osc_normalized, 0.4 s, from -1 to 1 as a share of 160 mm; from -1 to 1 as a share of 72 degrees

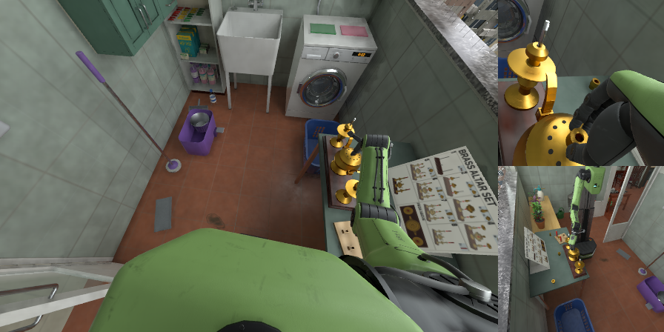R 632 -404 228, 9 5 -100, 73 -68 3, 15, tips 16 30 124, 24 60 126, 7 61 125, -10 43 55. Base. Camera 114 11 888, 47 9 -88, 18 -98 0

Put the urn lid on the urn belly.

[0.001, 0.000, -0.008, 0.000, 0.000, 0.000, 0.62, -0.024, -0.198, 0.076, 0.019, 0.112, 0.039, 0.009, 0.104, 0.043, 0.000, 0.000, 0.000, 0.000, 0.000, 0.000]
